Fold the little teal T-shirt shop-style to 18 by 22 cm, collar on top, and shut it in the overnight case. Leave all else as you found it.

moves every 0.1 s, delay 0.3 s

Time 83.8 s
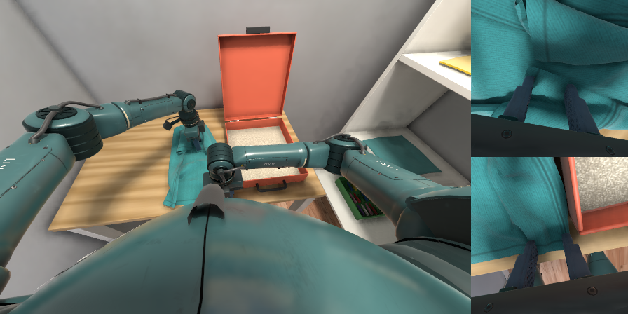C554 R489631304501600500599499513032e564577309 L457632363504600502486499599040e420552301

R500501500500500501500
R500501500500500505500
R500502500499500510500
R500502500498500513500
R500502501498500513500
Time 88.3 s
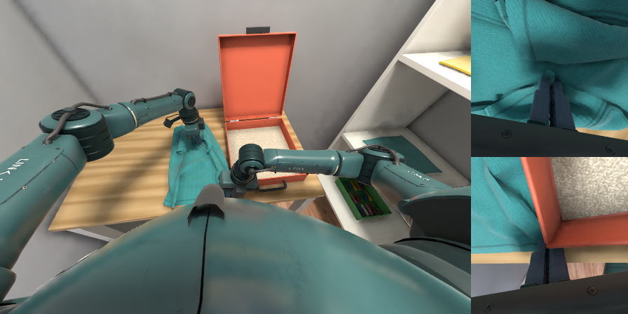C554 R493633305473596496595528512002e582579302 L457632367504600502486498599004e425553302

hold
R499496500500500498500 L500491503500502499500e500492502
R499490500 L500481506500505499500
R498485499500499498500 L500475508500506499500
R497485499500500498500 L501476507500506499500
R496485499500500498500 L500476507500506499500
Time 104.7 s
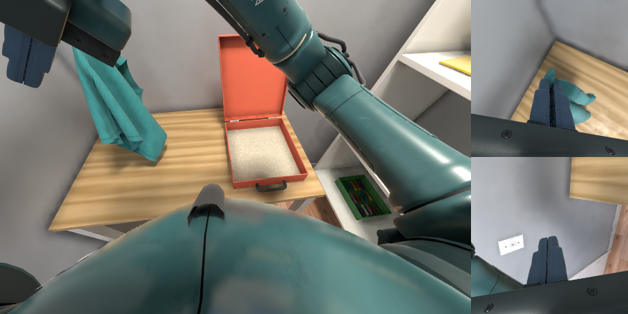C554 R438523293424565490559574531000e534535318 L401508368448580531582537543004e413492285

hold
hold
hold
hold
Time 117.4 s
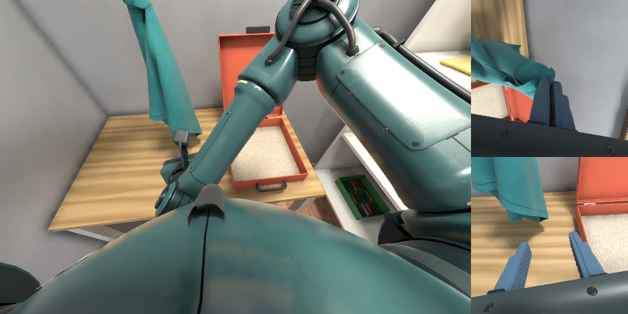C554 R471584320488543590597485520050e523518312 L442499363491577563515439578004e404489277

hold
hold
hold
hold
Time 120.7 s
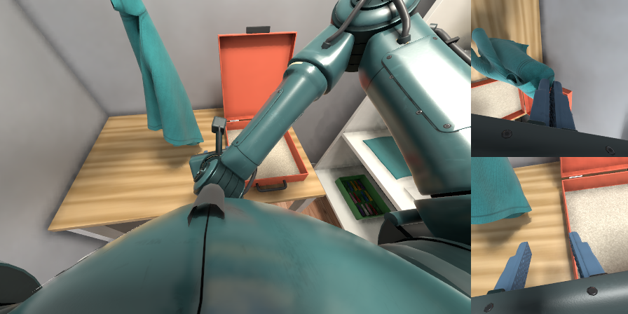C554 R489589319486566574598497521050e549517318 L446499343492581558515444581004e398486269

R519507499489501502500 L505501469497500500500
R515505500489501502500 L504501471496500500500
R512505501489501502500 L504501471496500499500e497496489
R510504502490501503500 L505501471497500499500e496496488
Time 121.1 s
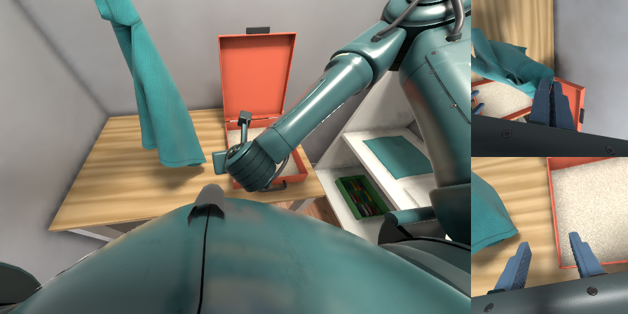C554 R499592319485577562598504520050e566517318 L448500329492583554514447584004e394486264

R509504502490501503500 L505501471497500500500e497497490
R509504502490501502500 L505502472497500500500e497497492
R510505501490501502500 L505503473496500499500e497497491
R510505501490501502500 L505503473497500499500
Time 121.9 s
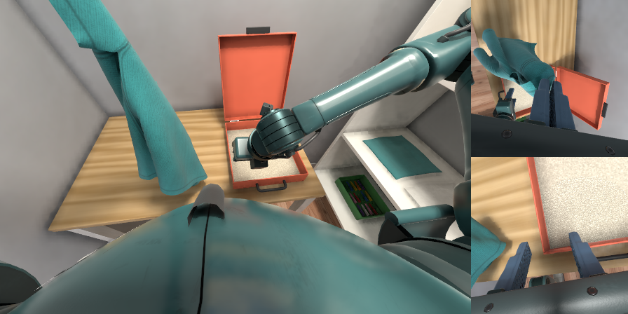C554 R507596320481590538598515515050e587520312 L452501307493588548514453587004e391484256

R501502503495500500500 L498518512
R501502503496500499500 L498519518
R500501502496499499500 L498519520
R499501502496499500500 L498519520
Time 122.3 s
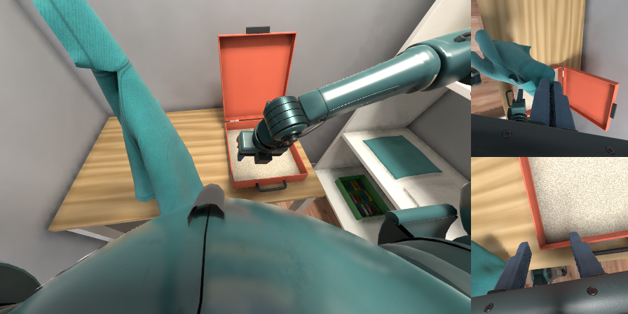C554 R509597321480594529598517513050e590519310 L452506306493589546514456589004e390486257

R499501502497499500500 L498519519
R499502502497499499500 L498520519e499506507
R499501502497499499500 L498520519
R499501502497500500500 L498521519
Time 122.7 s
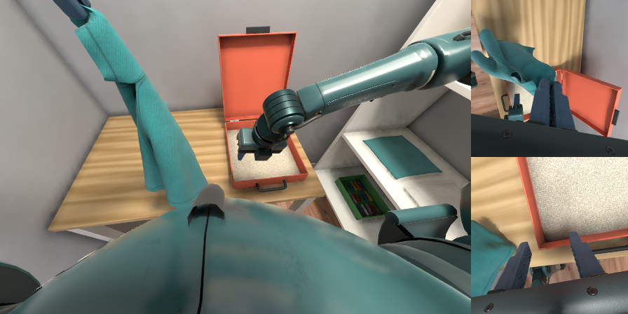C554 R508597322480595523598517513050e590520310 L451514314493589545514456589004e389489262

R497501503497500500500 L497521520
R495501503 L497520521
R493501502 L497520521
R493501502499500500500 L498521520
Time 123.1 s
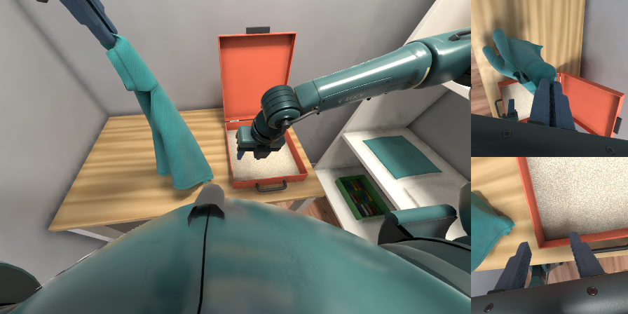C554 R508598323481596519598517513050e589520311 L450523322493589545514456589004e389493265

R493501502 L498521521501500500500
R493501502 L497520522e501507507
R493500503 L497520521501500500500
R493500503499500500500 L497520519
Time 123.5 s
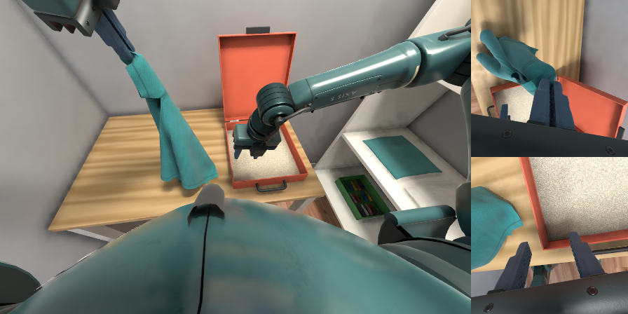C554 R505598324481597517598517513050e586520312 L449532332493589546514455588004e389497270

R493501502 L497521519501500500500
R493501502 L497520520
R493501502 L497520520501500500500
R492501503499500500500 L498521520
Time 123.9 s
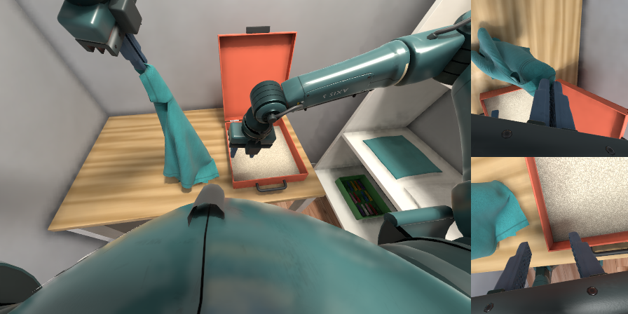C554 R502598325481597516598517513050e583521314 L447541340493588547514455588003e389500273

R492501503 L498521520501500500500
R492501503e490497503 L498520521502500500500
R491501503 L497519520
R490501503500499500500 L496519519502499500500
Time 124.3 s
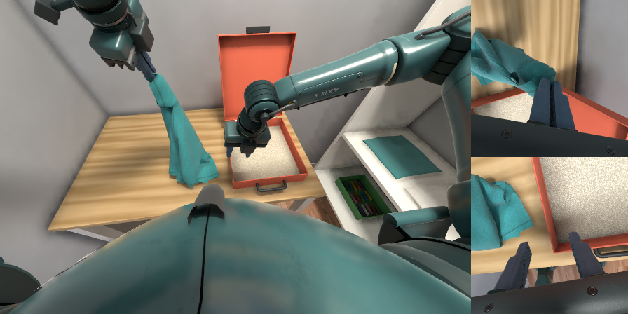C554 R499599326481597515598517512050e580521315 L446548347493588547514454588003e390505278

R488502503 L497519520502500500500e505507508
R488501504 L497519521502500500500
R488501504 L497519520502500500500
R488501504 L497519519503500500500
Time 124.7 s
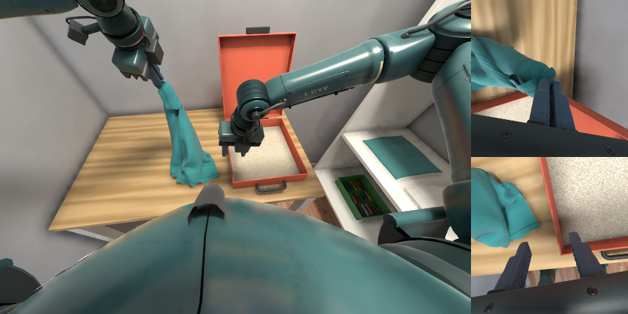C554 R495600327481597515598517513050e575521316 L445557356493587549514452587003e392509281

R487501504 L498518520503500500500
R487501503 L498518520
R487502503 L497518520502500501500
R487502503 L497519521503500501500
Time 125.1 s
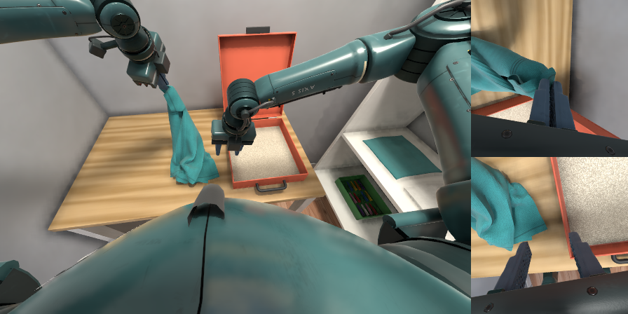C554 R489600329481597515598517513050e570522318 L444566365493585552514449585003e394513285

R487501504 L497519522503500500500
R487501504 L497520521502500500500
R487502504 L497520521502500500500e510511510
R489503503 L498518519502500500500e509507507
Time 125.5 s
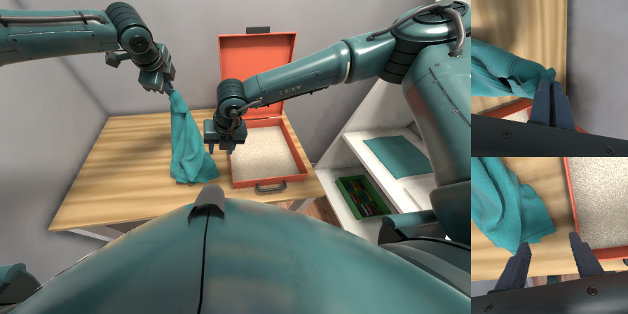C554 R484601330481597515598517513050e565523319 L443574374492583555514447583003e397518289

R493502502 L499512512502500500500e506505505
Le501503501
hold
hold
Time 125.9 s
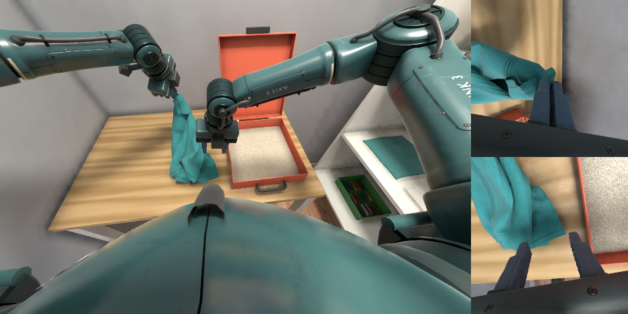C554 R479602331481597515598517513050e561524320 L442581381492582557515445582003e401522292

hold
hold
R488503496502501499495
R476505491504501498500
R469506488505501497500
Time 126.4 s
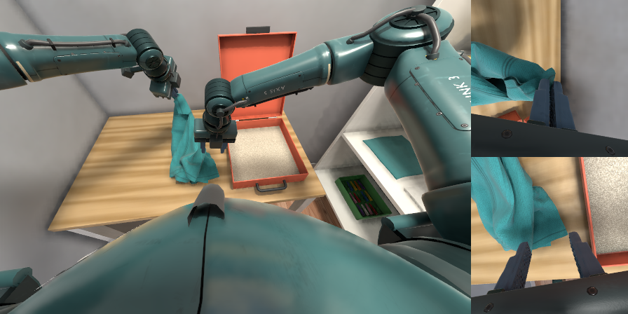C554 R479601331481597515598517513050e561524320 L442581382492582557515444582003e400522292

R469505489505501497500
R470506490505500498500e461499496
R471507490505500498500
R472507492504500498500
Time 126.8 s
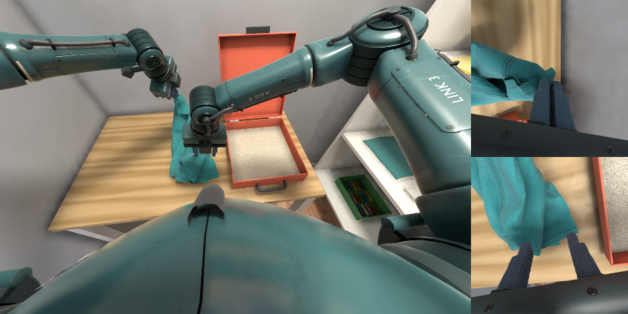C554 R470603328484597520598513513045e547524320 L442581382492582557515444582003e401522292

R474508494503501498500
R477508496502500498500
R478509496502500498500
R478509497502500498500
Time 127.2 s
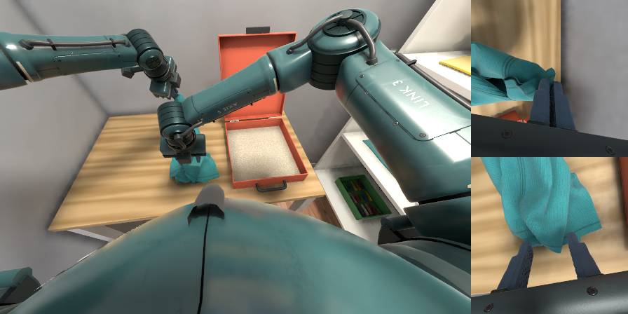C554 R458606324487596526599509513045e532526317 L442581382492582557515444582003e401522292

R479509498502500498500
R487506498
R495502499
hold
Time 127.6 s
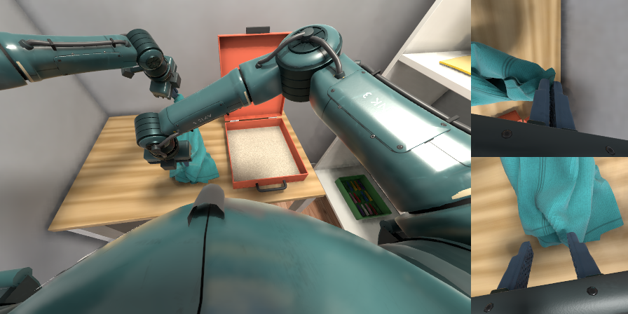C554 R448610323491595529599505513045e521530313 L442581382492582557515444582003e401522292

hold
R495504502500500500505
R491509504499500499500
R489511504
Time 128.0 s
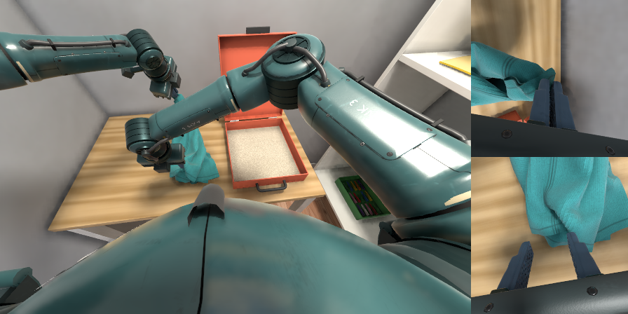C554 R446611322491595529599505513045e520530313 L442581382492582557515444582003e400522292

R489511504499500499500
R490511504498500499500
R491511504498500499500
R496511504498500499500
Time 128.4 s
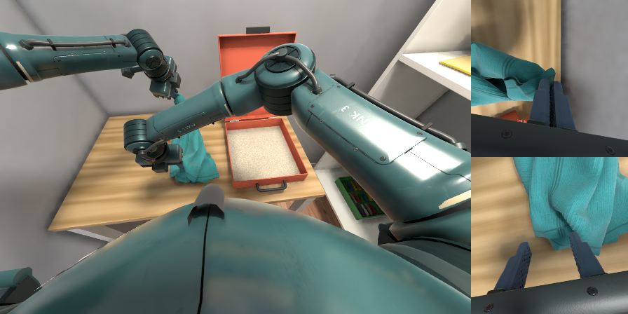C554 R443614324492596528599504513050e516535311 L442581382492582557515444582003e401522292

R500511503498500498500
R505509503498500498500e503513501
R508506502e508511504
R511504502499500500500
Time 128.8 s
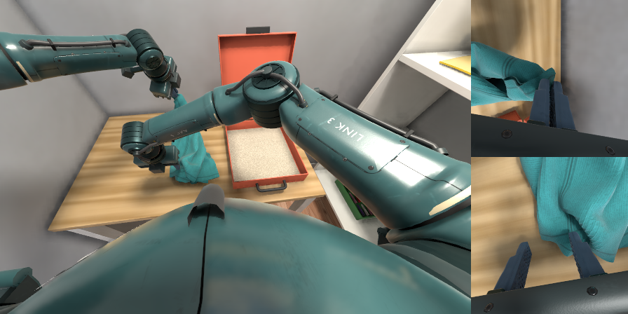C554 R440620325495597525599502513050e513539309 L442581382492582557515444582003e401522292

R512502501
R511502502
R509501502
R509502501
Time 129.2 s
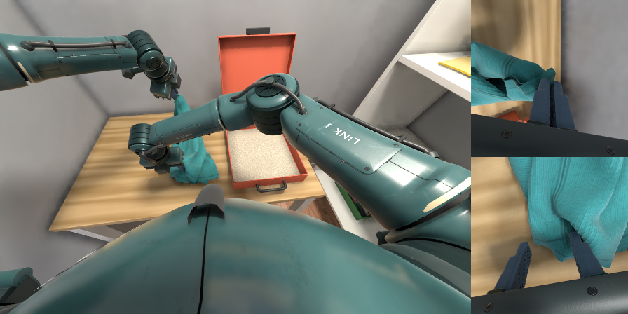C554 R444622326496597523599501513050e517543311 L442582382492582557515444582003e400522292

R508502500
R505501500
hold
hold
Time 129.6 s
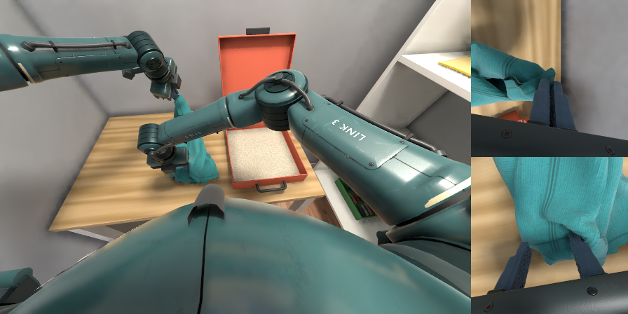C554 R448623327496597524599501513050e520542313 L442582382492582557515444582003e400522292

hold
R500503501499500500495
R500507501
R501509501499500500500
R501509501498500500500
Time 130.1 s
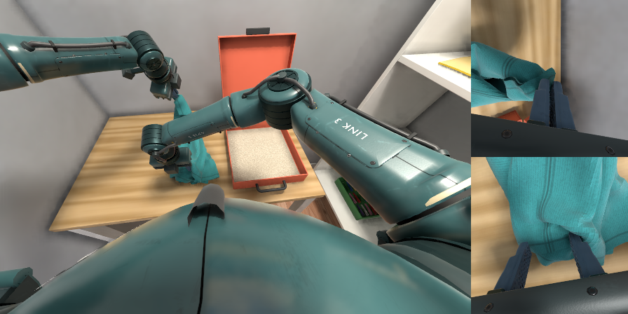C554 R448623327496597523599501513045e520542313 L442582382492582557515444582003e400522292

R501509501
R501509501499500500500
R500506500
hold
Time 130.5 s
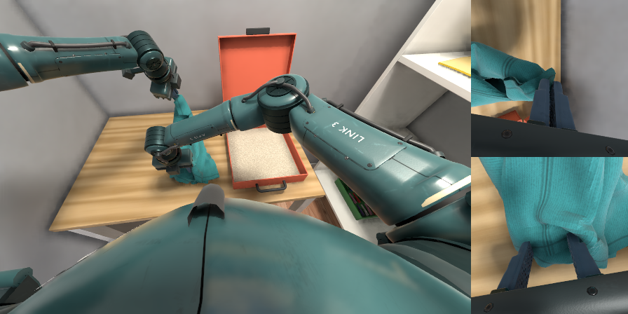C554 R449627327496598521599502513045e520545313 L442582382492582557515444582003e400522292

hold
hold
hold
R501502500
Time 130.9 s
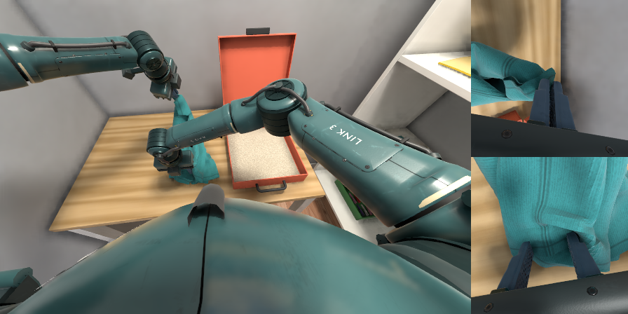C554 R449629327496598521599502513045e520546312 L442582382492582557515444582003e401522292

R501503500
R501504500
R500504500
hold
R500501500
hold
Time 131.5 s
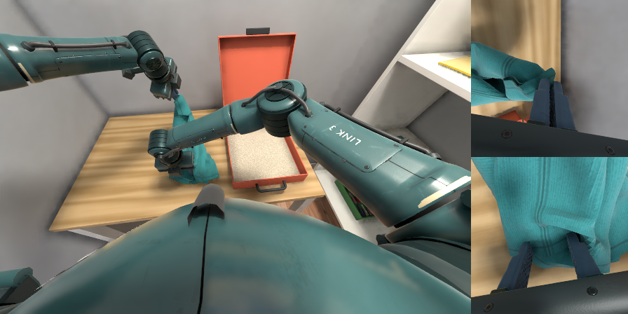C554 R449630327496598521599502513045e520547312 L442582382492582557515444582003e400522292

hold
R500501500
R500502500
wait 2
R500501500
hold
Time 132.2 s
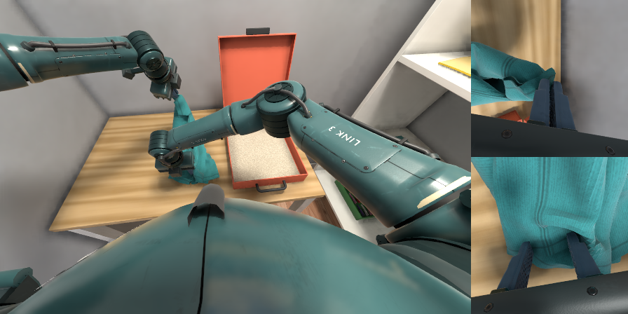C554 R449630327496598521599502513045e520547312 L442582382492582557515444582003e401522292

hold
R500501500499500500490
R500500500499500500490
R500500500500500500490
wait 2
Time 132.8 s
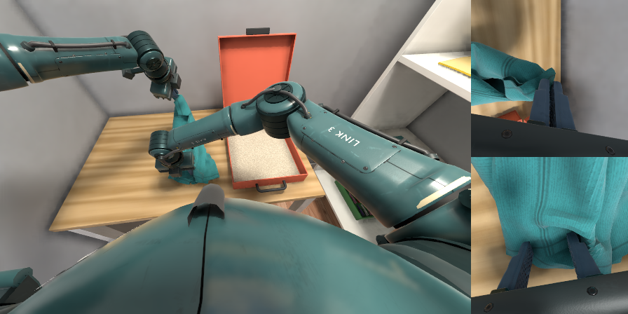C554 R449631327496598520599502513045e520547312 L442582382492582557515444582003e401522292

hold
R500501500500500500490
hold
hold
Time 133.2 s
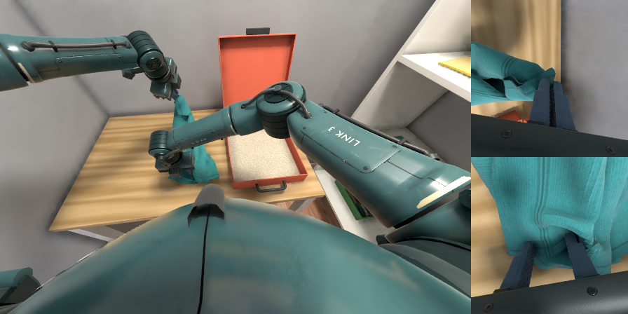C554 R449631327496598520599502513035e520547312 L442582382492582557515444582003e400522292

hold
R500500500500500500507
hold
hold
hold
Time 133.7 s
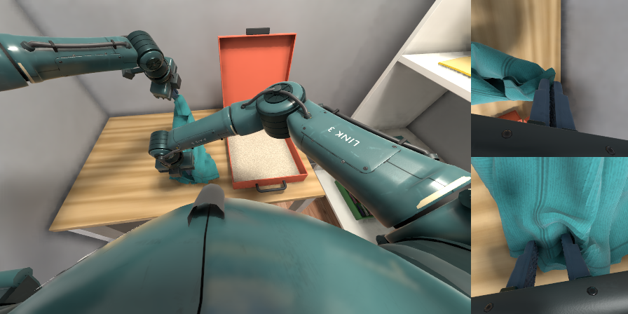C554 R449631327496598520599502513032e520547312 L442582382492582557515444582003e401522292

R497500500500500500490
R495500500
hold
R499500500500500500497
hold
